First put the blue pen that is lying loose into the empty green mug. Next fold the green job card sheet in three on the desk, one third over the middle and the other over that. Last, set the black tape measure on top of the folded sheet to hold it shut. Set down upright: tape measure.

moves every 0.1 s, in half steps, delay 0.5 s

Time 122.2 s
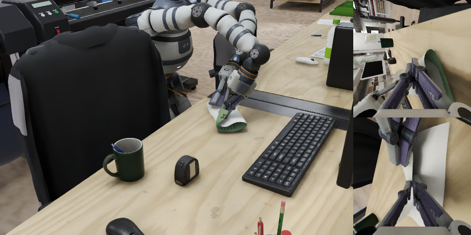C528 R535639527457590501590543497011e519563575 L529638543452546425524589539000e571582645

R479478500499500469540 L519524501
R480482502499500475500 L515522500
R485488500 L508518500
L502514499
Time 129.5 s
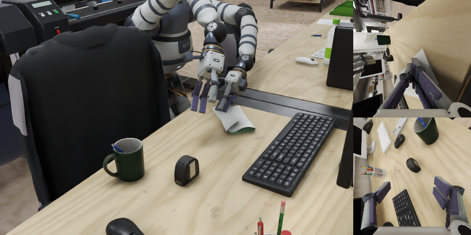C528 R514608475480569430463561570098e502540571 L535644543452545424524589538000e571587646

R478494463489472560500
R478496461487474562500
R481496464489478562500
R489496476492486542500
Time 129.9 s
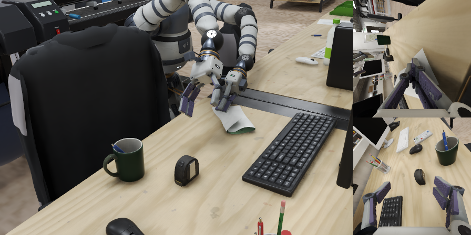C528 R510607468477555419428546552098e507544572 L535644543452545424524589538000e571587646

R497498489
hold
hold
hold
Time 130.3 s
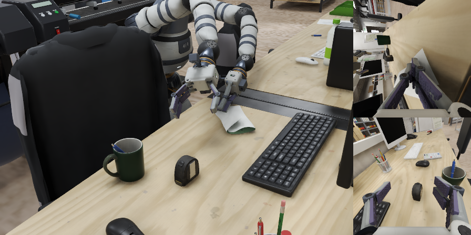C528 R506606461476539411407516533098e514555573 L535644543453545424524589538000e571587646

hold
R499506498e507512502 L499506502
R499518498501500502500e513524500 L499504502502500499500e508498498
R501532498e523536499 Le518498497
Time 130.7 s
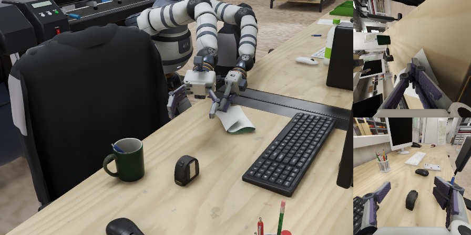C528 R504605458475531409404500527098e517561573 L535644543452545424524589538000e571587646

R502538499501500502500e529544500 Le525500494
R500542500501500502500e534552502 Le529502493
R500538500e533556505 Le527504494
R499538498e530556503 Le524504495
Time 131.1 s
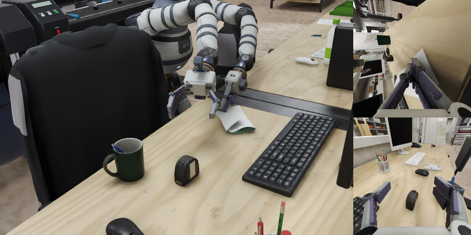C528 R504606458475531409404500527098e518562573 L535644543452545424524589538000e571587646

R499534498e526554503 Le519504494
R500534500499500498500e522552504 L498506501e513504496
R500528500e518546503 Le509504495
R500522500e513534502 L498508501e505502496
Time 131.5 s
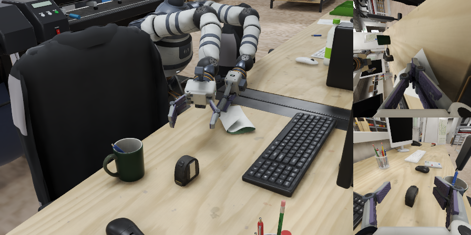C528 R504615458474532409404498526098e524573573 L535644543453545424524589538000e577588645

R498518501500502500500 Le503506497
R499504498498502499500
hold
hold
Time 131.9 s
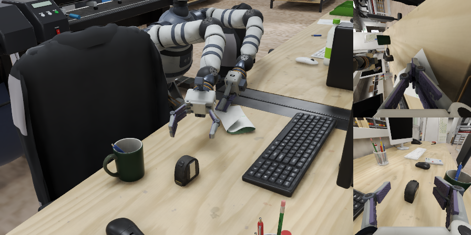C528 R504621458475532408403499526098e529583574 L534644543453545424525589538000e580589645

R500504500
hold
hold
hold
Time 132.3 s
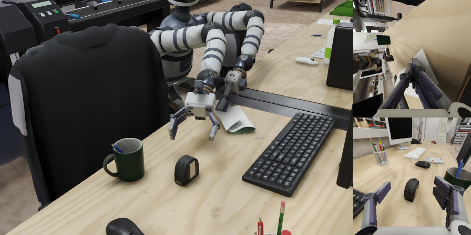C528 R504622458474531408404500527098e529585574 L534644543453545424525589538000e581590645

hold
R493532485500494500490
R489560472500490500500
R486578460500488500500
R489568457500490500500
R489550455
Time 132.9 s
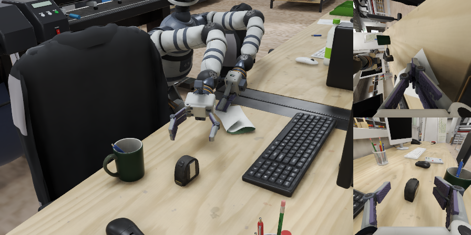C528 R504623458474531408404500527098e530586574 L534644543453545424525589538000e581590645

R488534453500496500500
R490524453
R491522457
R493516471
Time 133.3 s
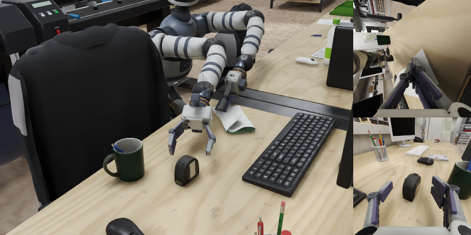C528 R502634452480531407402500521088e529603570 L534644543453545424525589538000e581590645

hold
hold
hold
hold
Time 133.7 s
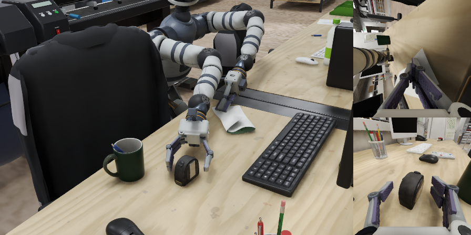C528 R500638444481531407402500520088e525606563 L534644543453545424525589538000e581590645

hold
R501502498
hold
hold
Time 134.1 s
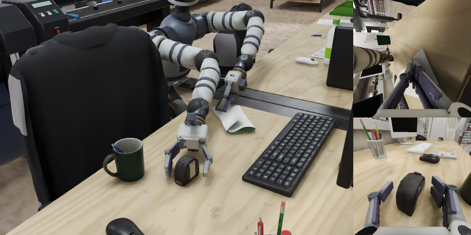C528 R500640442481531407402500520088e523607560 L534644543453545424525589538000e581590645

R500502500
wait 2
R500502500500500500460
R499502498500500500460
R499502498500500500460
hold
R502500499500500500460
R502500499500500500460
R500502500500500500490
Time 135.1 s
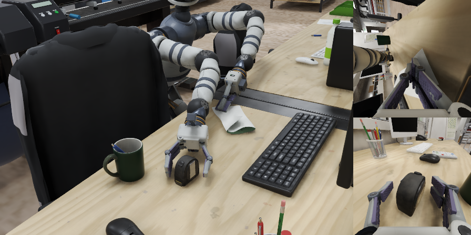C528 R500640442481531407402500520088e523607560 L534644543453545424525589538000e581590645

R500502500500500500490
R500502500501500502490
R500502500501500502490
R499502498500500500490
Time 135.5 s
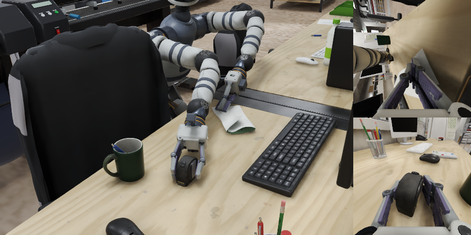C528 R500640442481531407402500520041e522607560 L534644543453545424525589538000e581590645

R499502498500500500466
hold
hold
hold
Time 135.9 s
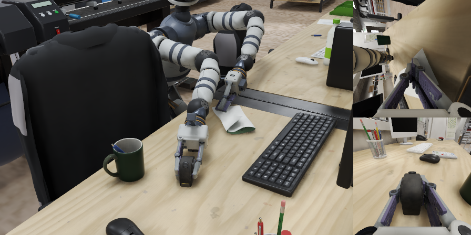C528 R500640442481531407402500520033e523607560 L534644543453545424525589538000e581590645

hold
R503472510
R504444520
R507418525 L499508502502500501500
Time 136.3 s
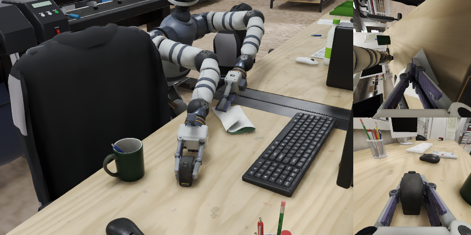C528 R500640442481531407402500520031e522607560 L534644543453545424525589538000e581590645

R506420527500498500500
R515432537504486501500
R528446552509472502500
R537460562511462503500e529498548 L498508501
R542468563511458503500e523492541
R542474563509456502500e516486533
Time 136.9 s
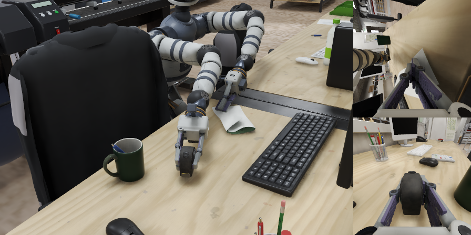C528 R501630445482531407402500519031e526598564 L534644543453545424524589538000e581590645

R540478563509456502500
R540482563509454502500
R540486565509454502500
R542490565506454500500
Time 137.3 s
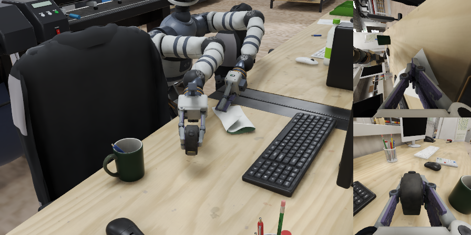C528 R505622453495536407400499505031e530597571 L534644543453545424524589537000e581590645

R542492565504456499500
R542494565504454499500
R540496565504454499500
R540500565504454499500
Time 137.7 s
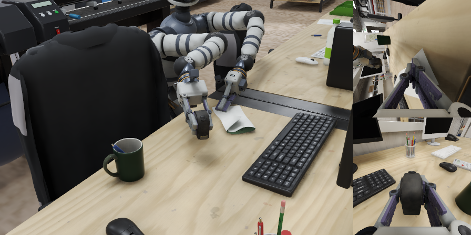C528 R513617467524542412404498473031e532593577 L534644543453545424524589538000e581590645

R540502565503454497500
R540504565501452498500
R539504566501452496500
R539506568498454494500
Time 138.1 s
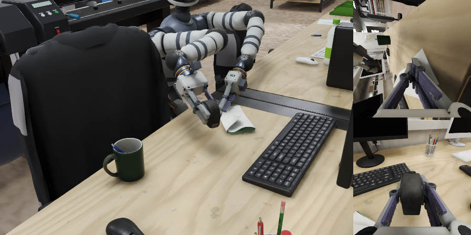C528 R521616480547544423415499447031e533590579 L534644543453545424524589538000e581590645

R539506568498454494500e491476492
R539508568498454492500e486460494
R539506566498454492500e483452491
R539510568497454490500e480452489
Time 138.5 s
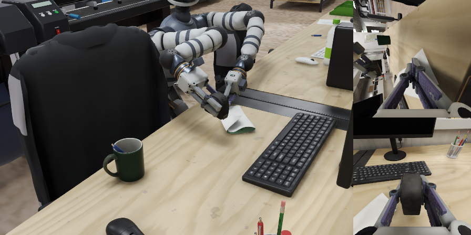C528 R528617492567544441434501425031e532589578 L534644543453545424524589538000e581590645

R539510568495454491500e479460487
R539510568495454489500e479462487
R536508564495458489500e483468491
R524504545498470492500e484476490
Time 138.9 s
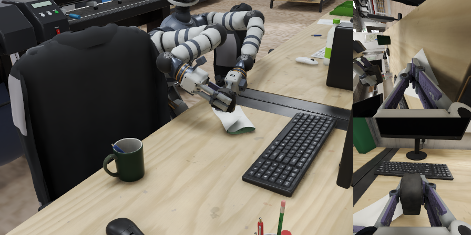C528 R535618505583540462458502409031e530583577 L534644543453545424524589538000e581590645

R511500522
hold
hold
hold
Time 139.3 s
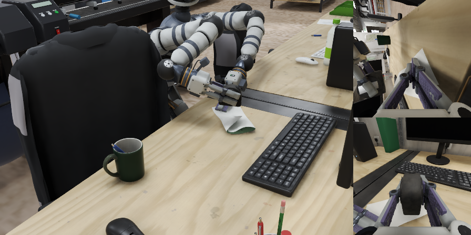C528 R541620516592534482481501402031e528578576 L534644543453545424524589538000e581590645

hold
hold
hold
hold
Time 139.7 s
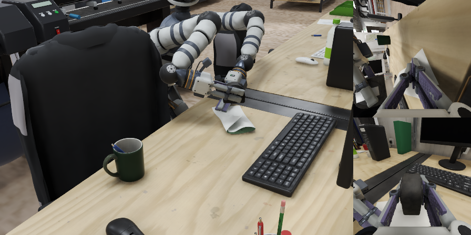C528 R544621522595531494494500400031e526575575 L534644543453545424524589538000e581590645

R496520495e491502484
R493542490e485504471
R494560487e481504464
R497558490e481508466
R503552495e481500472
R504544499e483498478
R504534501e484496482
R504526501e490498488
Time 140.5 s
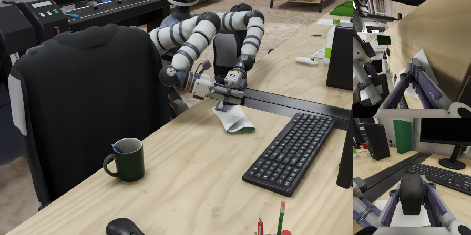C528 R543625520595531495494500400031e524576570 L534644543453545424524589538000e581590645

R504520499e490498488
R502518499e490500488
Re491496492
hold
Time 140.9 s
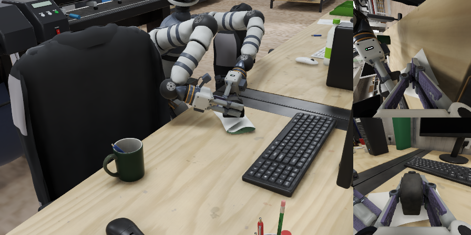C528 R544634520595530494494500400031e521576566 L534644543453545424524589538000e581590645

hold
hold
R500502500500500500532 L502492506
L506472513
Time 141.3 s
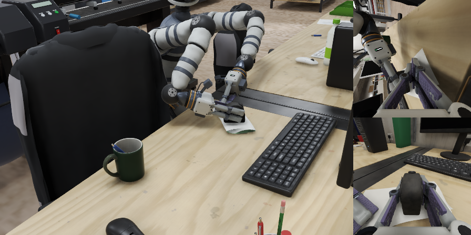C528 R545639520595531494494500400031e519576564 L534644543453545424524589538000e581590645

L519450530
L531438549
L542434565
L547434572
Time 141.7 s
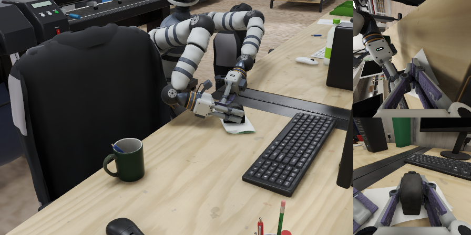C528 R545639520595531494494500400031e519576563 L535644543453545424524589538000e581590645

L549434573
L545438568
R500500500 L528460546
L513482521
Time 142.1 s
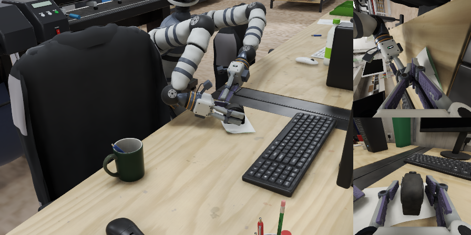C528 R545639520595531494494500400064e519576563 L539633551453545424524589538000e585580653

hold
hold
hold
hold
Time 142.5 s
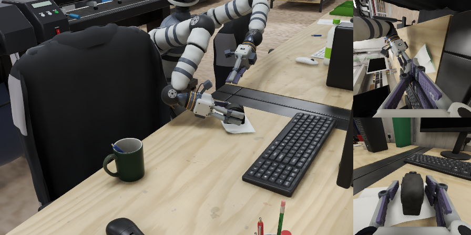C528 R544639520595531494494500400064e519576563 L548622563453545424524589538000e589570667

R496486501
R492468500
R490450501498500499500
R492438500
R492430502
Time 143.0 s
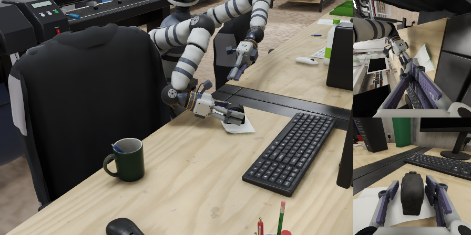C528 R544639520595531494494500400064e519576563 L548622564453546425524589539000e589569668

R494424502
R494418502
R496414499
R496408499
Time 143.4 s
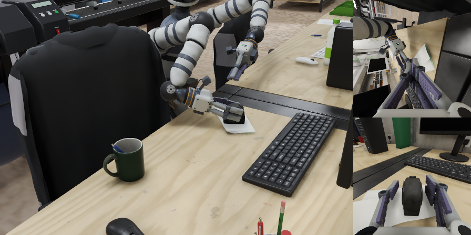C528 R543633520595531494494499400064e518571566 L548622564452546425524589539000e589569668

R496412501
R498440501
R500472500
hold
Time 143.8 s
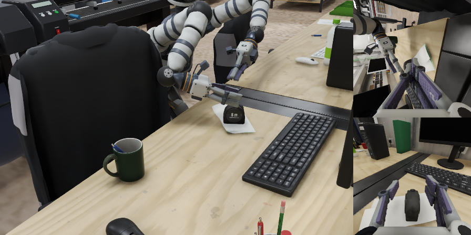C528 R542621520595531494494499400064e517564570 L548622564452545425524589539000e589569668

hold
hold
L500500500500500500540
L500500500500500500540
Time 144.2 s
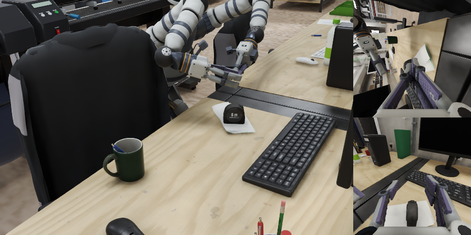C528 R541604520595531494494499400064e514556577 L548622564452545425524589539000e589569668

L500500500500500500540
L500500500500500500540
L500500500500500500540
L500500500500500500540
L500500500500500500532
hold
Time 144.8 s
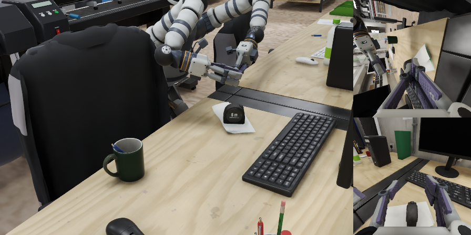C528 R541604520595530494494499400064e514556577 L548622564453546425524589539000e589569668

hold
hold
hold
hold
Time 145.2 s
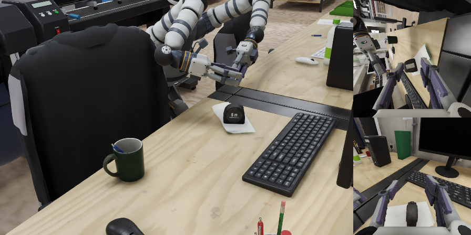C528 R541604520595530494494499400064e514556577 L548622564453546425524589539049e589569668

hold
hold
hold
hold
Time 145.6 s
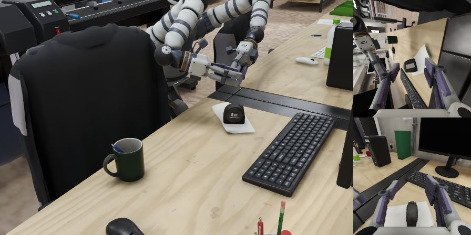C528 R541604520595530494494499400064e514556577 L548622564453546425524589539060e589569668

hold
hold
hold
hold
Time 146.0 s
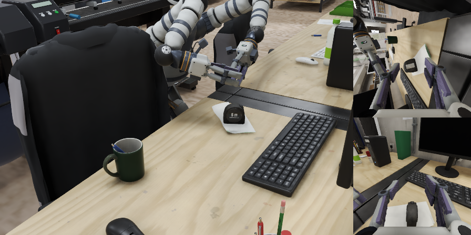C528 R541604520595530494494499400064e514556577 L548622564453546425524589539060e589569668

hold
hold
hold
hold
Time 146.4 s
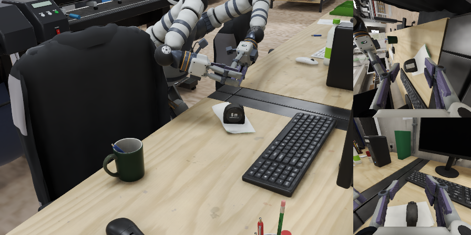C528 R541604520595530494494499400064e514556577 L548622564453546425524589539060e589569668

done
